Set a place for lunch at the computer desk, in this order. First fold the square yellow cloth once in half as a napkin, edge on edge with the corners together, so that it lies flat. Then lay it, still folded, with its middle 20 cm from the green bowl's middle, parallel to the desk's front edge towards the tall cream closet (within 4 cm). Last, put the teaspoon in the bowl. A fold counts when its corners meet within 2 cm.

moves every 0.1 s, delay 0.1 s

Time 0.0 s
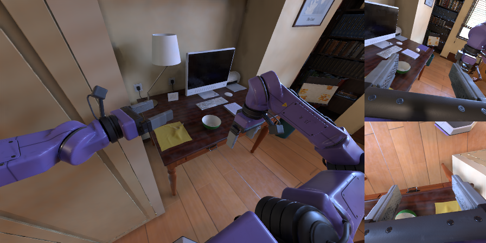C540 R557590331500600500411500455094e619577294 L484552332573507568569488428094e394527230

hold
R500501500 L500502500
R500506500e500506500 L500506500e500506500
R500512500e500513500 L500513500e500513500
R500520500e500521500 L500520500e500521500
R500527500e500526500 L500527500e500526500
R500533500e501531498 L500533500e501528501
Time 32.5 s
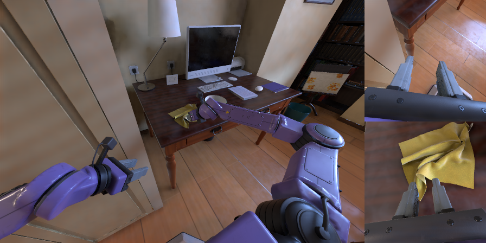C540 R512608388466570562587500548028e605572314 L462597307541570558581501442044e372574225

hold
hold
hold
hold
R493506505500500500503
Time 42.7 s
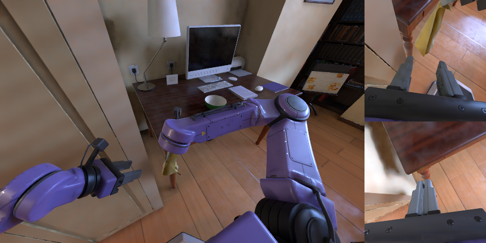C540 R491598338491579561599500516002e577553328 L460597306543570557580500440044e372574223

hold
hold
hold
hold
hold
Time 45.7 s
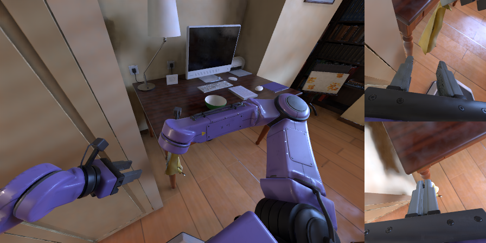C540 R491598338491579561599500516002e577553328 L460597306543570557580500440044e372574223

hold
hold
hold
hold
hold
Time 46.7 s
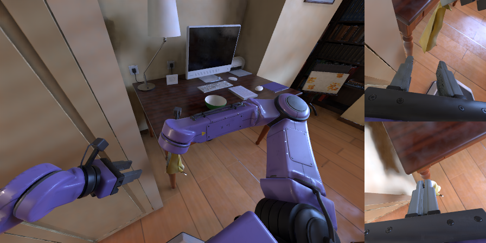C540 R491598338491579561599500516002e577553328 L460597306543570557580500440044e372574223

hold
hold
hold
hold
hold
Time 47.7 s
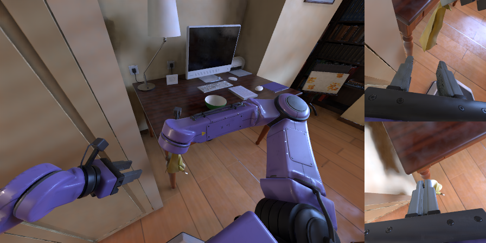C540 R491598338491579561599500516002e577553328 L460597306543570557580500440044e372574223

hold
hold
hold
hold
hold
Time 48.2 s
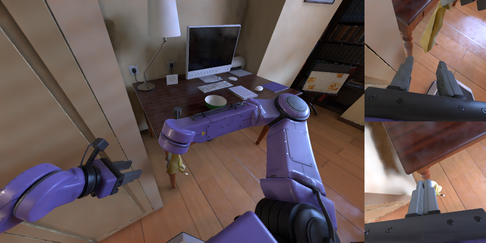C540 R491598338491579561599500516002e577553328 L460597306543570557580500440044e372574223

R501488501501497500500
R502475503501494500500
R504459505501490500500e518496491
R505449507501488501500
R506443508501486501500
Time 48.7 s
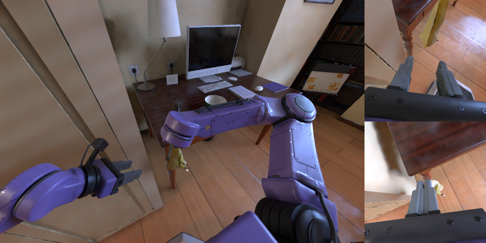C540 R492590339487579560598500522002e580552327 L460597306543570557580500440044e372574223

R506440510501485501500
R505440511501482500500
R505441512501480500500
R505442513501477501500
R505442514501476501500
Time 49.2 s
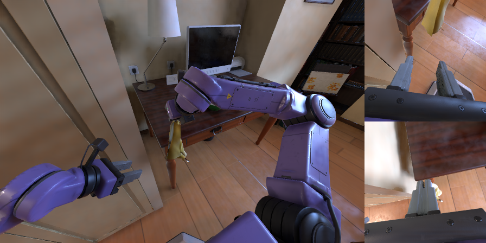C540 R494565344471578556589500546002e589550321 L460597306543570557580500440044e372574223

R506443516501475501500
R505447519501474501500
R505454524501474501500
R504462529501475502500 L502500501
R504472535502477502500 L510500506500497500500
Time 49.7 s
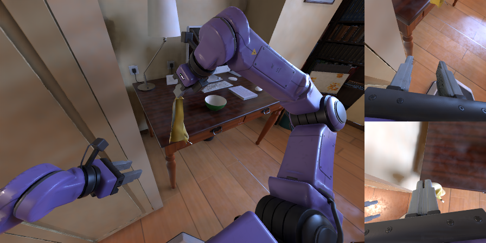C540 R496547350455577545570500571002e592549319 L460597306543570557580500440044e372574223

R504482539501478502500 L520501512501493500500e508500531
R503489542501479502500e493505507 L534501521501489500500
R503495544501480502500e490506509 L545502529502485499500
R503498544501481501500e487506510 L553501534502482499500
R503500544502481501500 L556501536503480499500
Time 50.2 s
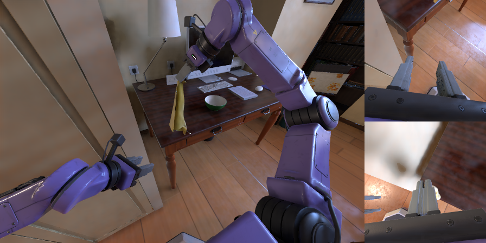C540 R497541366442576530547501588002e590550321 L470597312536570562586500449044e376573236

R503501543502481501500 L557501538503479499500
R503503541501482502500 L555502540503479499500
R502506536501484502500 L548503547504480498500
R502511530501488501500 L540504554505482499500
R501517521501492501500 L528504560506484499500
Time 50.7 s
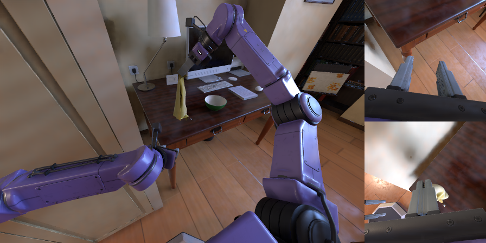C540 R498542381435575516524501597002e582551325 L490598328519567571597500474044e397566264

R501523514 L518505561506487499500
R501526509 L509504555506490499500
R500527506 L505504544505492499500
R500524503 L501503529
R500522500 L500501515
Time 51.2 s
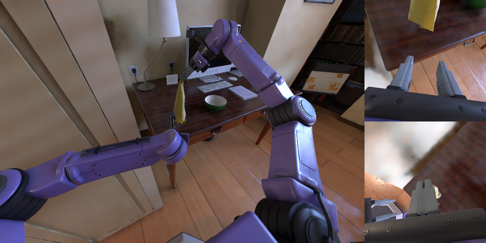C540 R499551387434574513519500598002e582554326 L497600349508562578599500490044e414566274

R500519500
R500519499
R500518500
R500518500
R500518500
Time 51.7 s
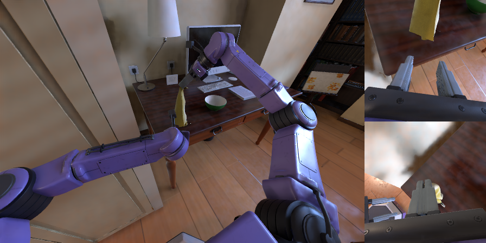C540 R499559387434574513520500598002e585559326 L497600352507561579600500491044e416567275

R500517499 L500500500
R500513499
hold
hold
R500500500
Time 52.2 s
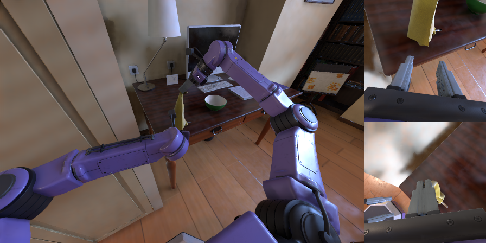C540 R499564387434574513519500598002e587561326 L497600352507561579600500491044e416567275

hold
hold
hold
hold
hold
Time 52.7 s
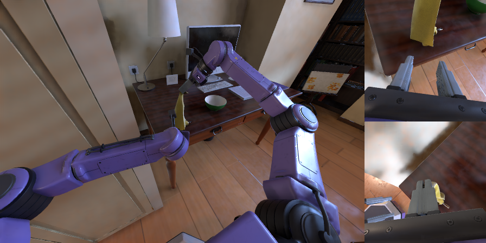C540 R499564387434574513519500598002e587561326 L497600352507561579600500491044e416567275

hold
hold
hold
hold
hold
hold
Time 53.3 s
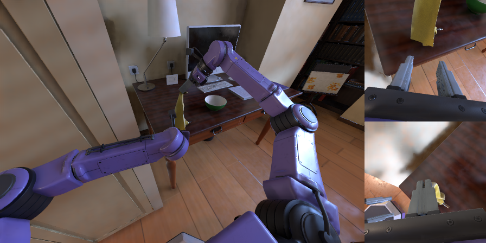C540 R499564387434574513519500598002e587561326 L497600352507561579600500491044e416567275

R500499500 L500500498
R499494500500504499500 L499504490500501500500
R499488500500509499500 L497508481499503500500
R498479499500515498500 L496512472498504500500
R497473498499520498500 L495513467498504500500
R497473497499523498500 L495514467498504500500
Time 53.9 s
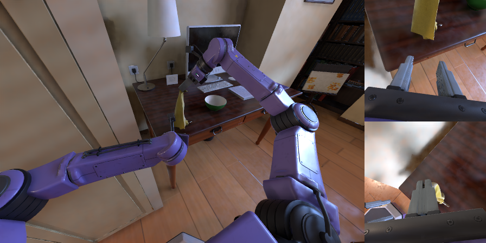C540 R499561387436575518527500596002e587559325 L496602347509562578599500489044e413567274

R497476498499524498500 L496513470498504500500
R498484498498525498500 L497510478
R498490499498525498500
R499495500497526499500
R500496501497526499500
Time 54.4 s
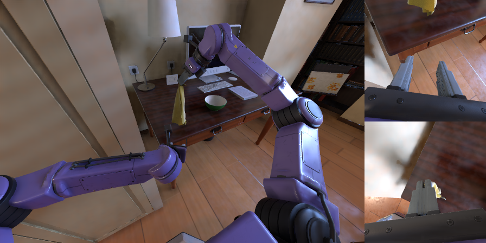C540 R498553386447577534555501583002e585554325 L495606337512563576599500484044e408568271

R501497500497526499500
R500498500497526499500
R500498499498526499500
R501498499497526499500
R501498499497525499500e485489502
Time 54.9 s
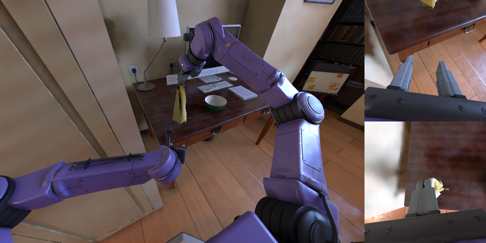C540 R498552386462580547580503559002e582549325 L495607337512564576599500484044e407568271

R501499498497525499500
R500499498497525498500
R500499498497526498500
R500499498497526498500
R500499497498526499500
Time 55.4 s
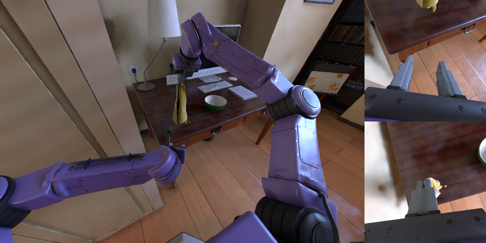C540 R498552386483583554597503526002e575543325 L495607337512564576599500484044e407568271

R501500497498526499500
R501500497497526499500
R502500497497526499500
R501500497497525499500
R501501497497525499500
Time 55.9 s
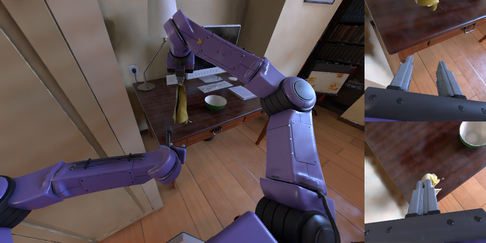C540 R498552385503585553600503491002e566538324 L495607337512564576599500484044e407568271

R501501497497525499500
R501502497497523499500
R500502498498520499500
R499507499499514499500
R499512501500509499500
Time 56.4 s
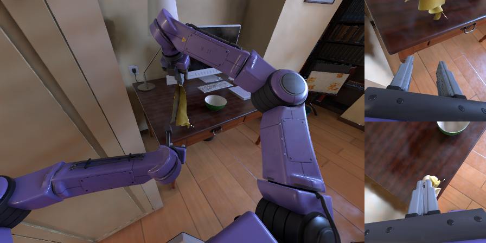C540 R499553384518586547593501463002e559534323 L495607337512564576599500484044e407568271

R499518504501505499500
R500520507501503499500
R501521509501502499500
R502521512502501499500
R503522517503500499500
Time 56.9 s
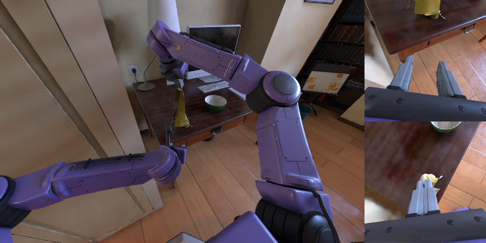C540 R498559386523586546589500455002e557536324 L495607337512564576599500484044e407568271

R504524523504498499500
R505526528505497498500
R505527530505496498500
R505526530505496498500
R506526531506496498500
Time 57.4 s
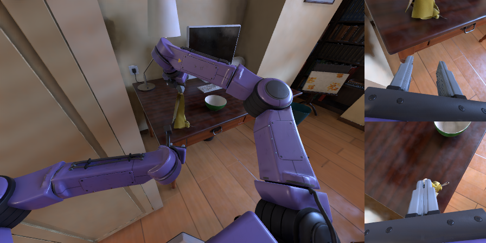C540 R500568394524583550590500457002e558542328 L495607337512564576599500484044e407568271

R506526531506496498500
R506527531506496498500
R505527530506496498500
R505527530505496498500
R505527529505496498500
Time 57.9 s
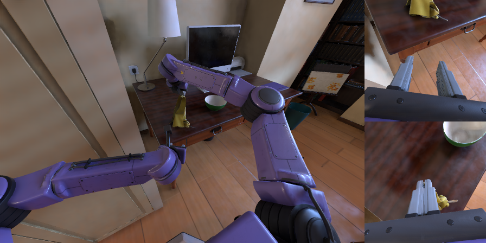C540 R502578406523579557592500462002e559549331 L495607337512564576599500484044e407568271

R505528529505495498500
R505528528506495498500
R505529528506495498500
R505529528506495499500
R505529528505495499500
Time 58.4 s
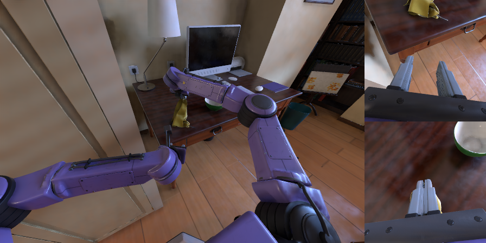C540 R504589418522574564595500468002e559556333 L495607337512564576599500484044e407568271

R505529528505494499500
R505529527505494499500
R505529527505494499500
R505529527505495499500
R504527526505495499500e496523503
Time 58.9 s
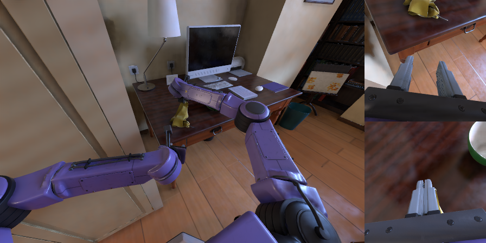C540 R506601428518569570597500474002e559564335 L495607337512564576599500484044e407568271

R504525525505495499500
R504523523504495499500
R504521521504496499500
R504520520504496499500
R503519520503496499500
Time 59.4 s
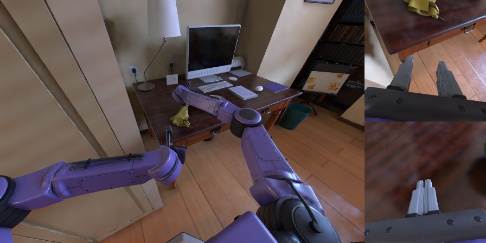C540 R508611439515565575598500481002e556573336 L495606337512564576599500484044e407568271

R504518520503496500500
R503516518503496500500
R503512513
hold
hold
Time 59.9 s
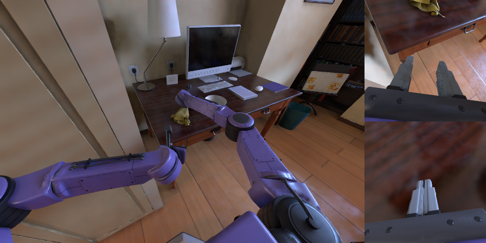C540 R509618446512562578599500485002e553577336 L495606337512564576599500484044e407568271

hold
hold
hold
R499504500
R499507500500500500520
R499507500
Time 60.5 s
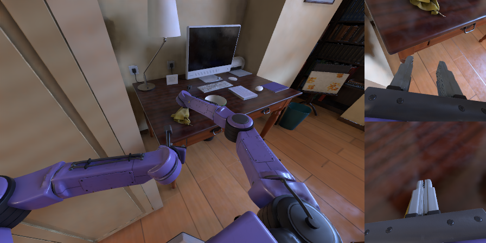C540 R509619446511562578599500486019e552577336 L495606337512564576599500484044e407568271

R500505500
hold
R500499499
R500488499
R500476498
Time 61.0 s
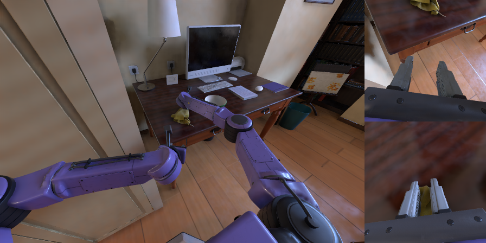C540 R509620446511562578599500486022e552578336 L495606337512564576599500484044e407568271

R500466493500498500500
R500460486499496500500
R499460471498492500500
R499461457496489500500
R498465444496486500500
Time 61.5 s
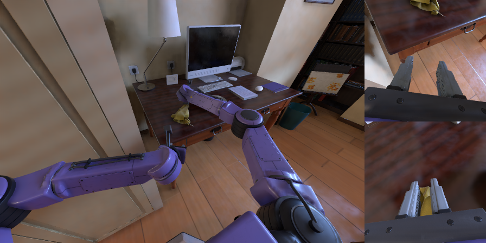C540 R509607441507562578600500491022e559572336 L495607337512564576599500484044e407568271

R498470437495484500505
R497478432494482499500
R497485429493481499500
R496491428493480499500
R496495430493481499500
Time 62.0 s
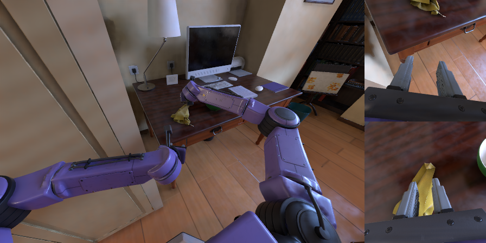C540 R508596414489568573599500515027e584565328 L495606337512564576599500484044e407568271

R496497440494483499500
R497499452495487499500
R498500470496491499500
R499501484
hold
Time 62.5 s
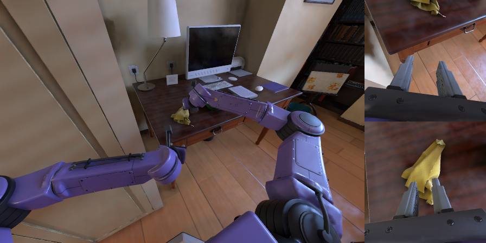C540 R507596397478572566595500532027e593566323 L495606337512564576599500484044e407568271

hold
hold
R498501500501497499500
R497503500502494498500
R495507501503488497500
R494510502504484496500e505510498
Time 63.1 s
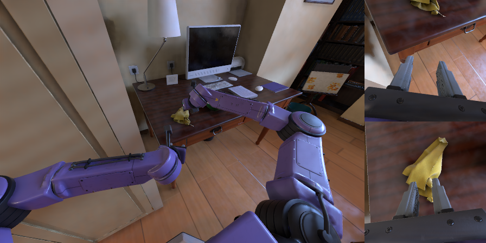C540 R506596396476572566593498536027e594566323 L495606337512564576599500484044e407568271

R493512502505480494500
R492513502505478494500
R491513502505477493500
R491513502505477494500
R491513502506477494500
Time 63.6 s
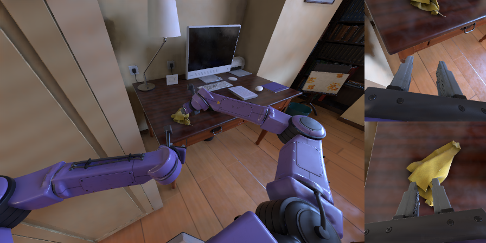C540 R503601397465570562580488559027e595570322 L495607337512564576599500484044e407569271

R492513502506477494500
R492513502506477493500
R492513502505477493504
R492514501505477493500
R491514501505477494500
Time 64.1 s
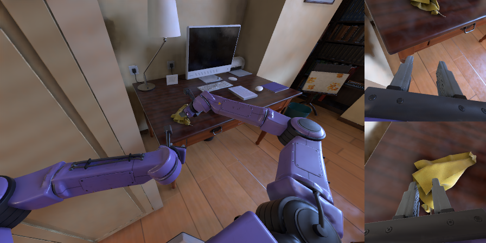C540 R500606398454570555559478577030e596571322 L495607337512564576599500484044e407569271

R492514501505477494497
R493513501505479494500
R495513502505482495500
R496513502504487496500
R497516503503491498500
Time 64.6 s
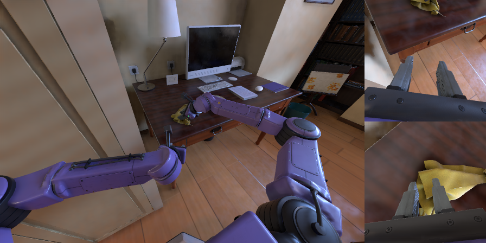C540 R497612398445571544530468590028e594572323 L495607337512564576599500484044e407569271

R498518503502493498500
R499519504501495499500
R499519504501496499500
R500514503
R500508502
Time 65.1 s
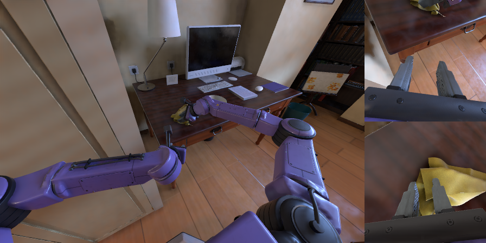C540 R496618400443571541522465591028e593574324 L495607337512564576599500484044e407569271

hold
hold
hold
R500502500500500500472
hold
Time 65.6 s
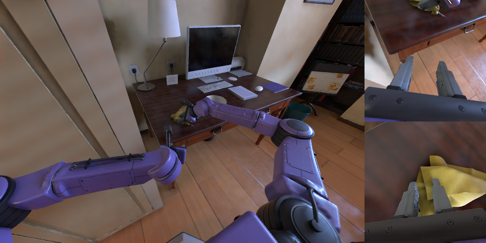C540 R496619400442570541521464591027e593574325 L495607337512564576599500484044e407569271

hold
hold
R501501501498502500500
R502497501496505501500
R504491502493509504500
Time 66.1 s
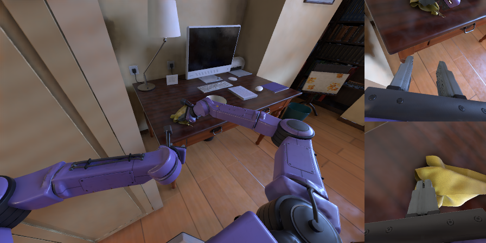C540 R496619400442570542522464591002e593574324 L495607337512564576599500484044e407569271

R506484503491514506500
R508478503491518507500
R510475503491520508500
R511476503491521508500
R511477503491521508500
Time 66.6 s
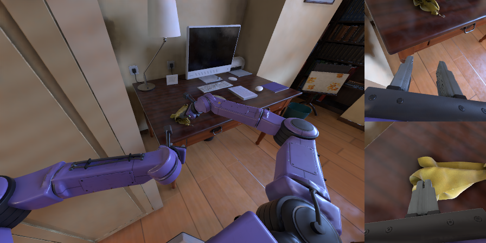C540 R499612401445571545542477588002e594572323 L495607337512564576599500484044e407569271

R510480503492519507500
R509483502493516506500
R506488501495511504500
hold
hold
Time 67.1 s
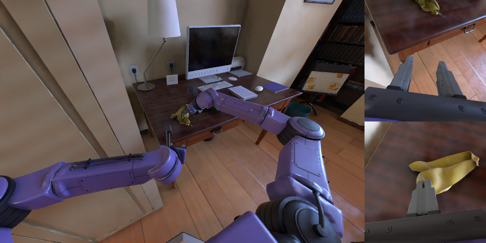C540 R503606402450571550563490577002e595570322 L495607337512564576599500484044e407569271

R500498500500501500500
R500499500
hold
hold
R506491500499504501500
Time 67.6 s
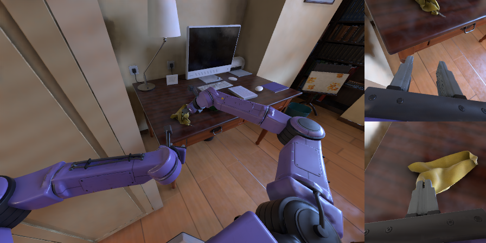C540 R503605402450571550563490577002e595570322 L495607337512564576599500484044e407569271

R512482500497508503500
R520471501496513505500
R527468501495516506500
R534479500495516505500
R538495499496513503500
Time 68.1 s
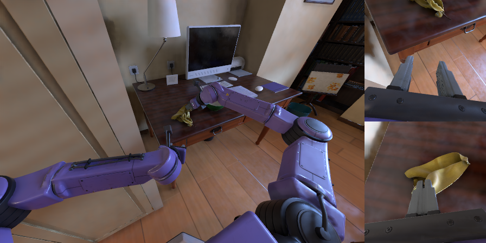C540 R510596402454570554575497567002e599569319 L495607337512564576599500484044e407569271

R540514499497510501500
R540526499498507500500
R537533499498506500500
R535535498
R529534498499503499500
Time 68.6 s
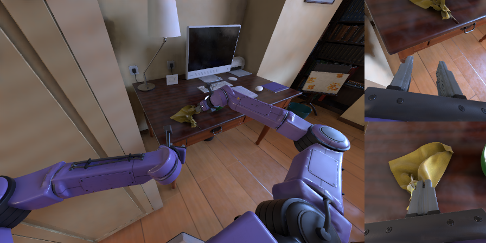C540 R524603402459572556581500559002e605571313 L495607337512564576599500484044e407569271

R523531497
R517528497
R513526497
R509518498
hold
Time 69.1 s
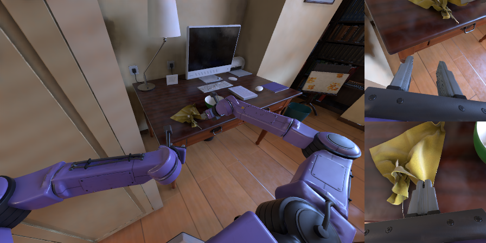C540 R532615401461572557582500557002e610574308 L495607337512564576599500484044e407569271

hold
hold
hold
hold
hold
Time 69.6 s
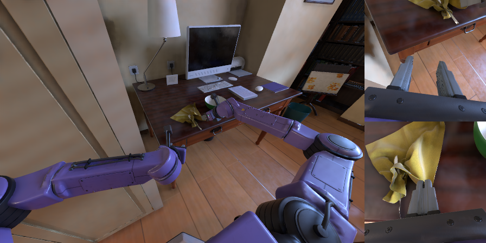C540 R533617401461572557582500557002e611575308 L495607337512564576599500484044e407569271

R501507500
R500513500
R500514500
R500508500501500501518
hold
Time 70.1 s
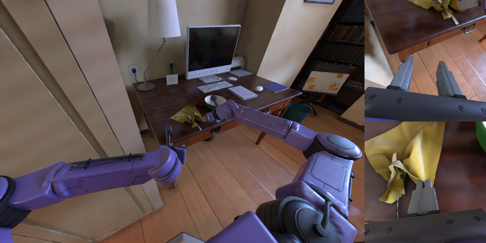C540 R533620401461572557582500557007e611575307 L495607337512564576599500484044e407568271

hold
R500500500500500500500
R500499500
R500490500499500499500
R499479500499500499504
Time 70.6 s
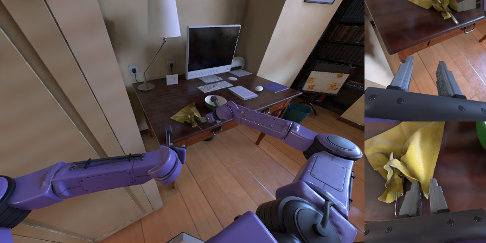C540 R533620401460572557582500557020e611575307 L495607337512564576599500484044e407569271

R494468501497500498500
R487463502495500496510
R474463504490500493500e474488529
R462467506486500491500
R453478508484500489500
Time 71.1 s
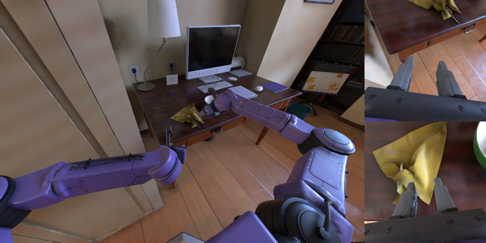C540 R527607402465579550582500557034e604571315 L495606337512564576599500484044e407568271

R449488510483500488500
R454497509485500489500
R462501508488500491500
R476502505
hold
